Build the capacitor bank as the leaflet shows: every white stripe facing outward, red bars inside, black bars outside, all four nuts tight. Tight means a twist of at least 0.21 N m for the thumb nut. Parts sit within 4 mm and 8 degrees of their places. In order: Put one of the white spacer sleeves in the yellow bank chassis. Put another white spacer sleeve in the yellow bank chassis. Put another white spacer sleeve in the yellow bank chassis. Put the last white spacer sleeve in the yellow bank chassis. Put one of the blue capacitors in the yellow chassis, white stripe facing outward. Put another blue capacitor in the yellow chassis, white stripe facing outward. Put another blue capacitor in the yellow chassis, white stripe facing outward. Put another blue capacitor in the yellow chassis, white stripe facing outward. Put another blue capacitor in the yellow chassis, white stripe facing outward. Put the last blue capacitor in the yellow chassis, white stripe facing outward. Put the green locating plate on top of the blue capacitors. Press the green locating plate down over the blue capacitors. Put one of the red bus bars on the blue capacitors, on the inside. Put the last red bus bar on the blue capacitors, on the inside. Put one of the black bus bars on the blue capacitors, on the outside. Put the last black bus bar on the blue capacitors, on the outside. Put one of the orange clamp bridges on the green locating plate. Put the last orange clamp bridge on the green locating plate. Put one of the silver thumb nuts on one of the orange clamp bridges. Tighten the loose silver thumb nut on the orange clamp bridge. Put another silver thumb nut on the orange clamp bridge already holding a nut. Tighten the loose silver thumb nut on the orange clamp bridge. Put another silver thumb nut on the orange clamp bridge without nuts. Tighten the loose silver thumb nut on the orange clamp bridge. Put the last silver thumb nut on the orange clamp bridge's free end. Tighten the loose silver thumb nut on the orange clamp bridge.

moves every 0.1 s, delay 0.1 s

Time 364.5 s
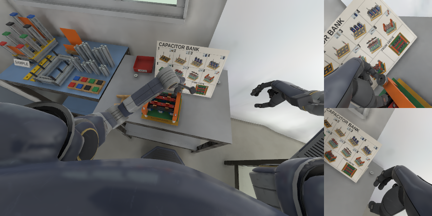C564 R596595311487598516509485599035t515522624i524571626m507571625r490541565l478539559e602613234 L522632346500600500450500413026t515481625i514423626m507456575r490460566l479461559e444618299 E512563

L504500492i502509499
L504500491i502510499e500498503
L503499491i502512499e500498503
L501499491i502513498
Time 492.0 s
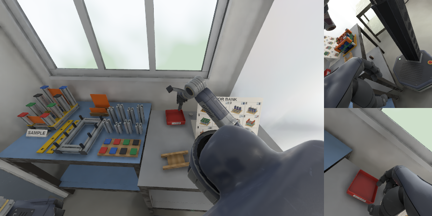C539 R526601388492599508504492600029t515516624i515577625m506544574r490540566l479539559e583594317 L416622257500600500400500499040t515481624i524426625m506426626r490460566l479461560e384588187 E457539

R523499524499519499500e495490513
R523499525499519499500e495490513
R524499525499519499500e494488514
R524498525499519498500
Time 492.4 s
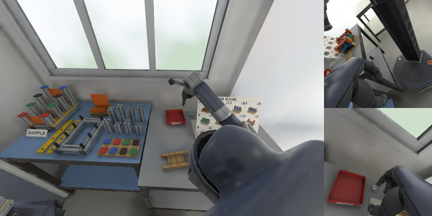C539 R537601399496600507532495594029t515516624i515577625m506544574r490540566l479539559e580589323 L416622257500600500400500499040t515481624i524426625m506426626r490460566l479461560e384588187 E457539

R523499524499519499500
R523499524499519499500
R523499525498518499500
R523499525498518499500e487482518
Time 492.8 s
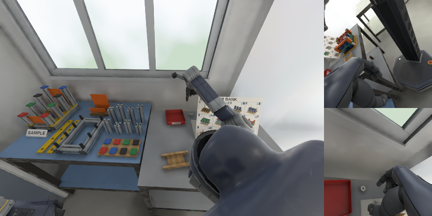C539 R547601410499600505558497582029t515516624i515577625m506544574r490540566l479539559e576585330 L416622257500600500400500499040t515481624i524426625m506426626r490460566l479461560e384588187 E457539

R524499525499519500500
R524499525499519500500
R524502524498518500500
R523513523498518500500
